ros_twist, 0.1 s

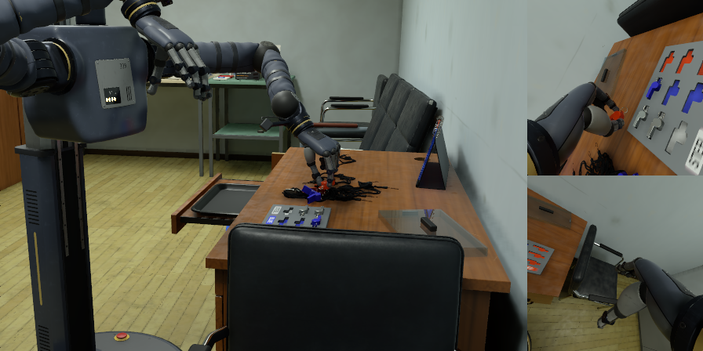R 471 -236 1116, 0 0 -100, 100 0 0, 96, tips 15 -12 123, 21 106 124, 4 106 125, -13 107 122, -28 104 102. L 577 233 851, 14 12 -98, -95 28 -10, 6, tips 15 -32 125, 15 -62 126, 7 -45 65, -10 -41 58, -22 -41 52. Base. Camera 1122 -1148 1234, -45 86 -24, 89 46 1

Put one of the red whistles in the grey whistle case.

right_twist: {linear: {x: 0.000, y: 0.000, z: 0.000}, angular: {x: 0.00, y: 0.00, z: 0.00}}
right_gripper: {position: 0.096}
right_thumb: {thumb_x: 0.000, thumb_y: 0.000, thumb_z: 0.000}
right_index: {index_x: 0.000, index_y: 0.000, index_z: 0.000}
right_middle: {middle_x: 0.000, middle_y: 0.000, middle_z: 0.000}
right_ring: {ring_x: 0.000, ring_y: 0.000, ring_z: 0.000}
right_little: {little_x: 0.000, little_y: 0.000, little_z: 0.000}
left_twist: {linear: {x: 0.064, y: -0.249, z: 0.002}, angular: {x: 0.00, y: -0.06, z: 0.51}}
left_gripper: {position: 0.000}
left_thumb: {thumb_x: 0.000, thumb_y: 0.000, thumb_z: 0.000}
left_index: {index_x: 0.000, index_y: 0.000, index_z: 0.000}
left_middle: {middle_x: 0.000, middle_y: 0.000, middle_z: 0.000}
left_ring: {ring_x: 0.000, ring_y: 0.000, ring_z: 0.000}
left_little: {little_x: 0.000, little_y: 0.000, little_z: 0.000}
cmd_vel: {linear: {x: 0.000, y: 0.000}, angular: {z: 0.00}}
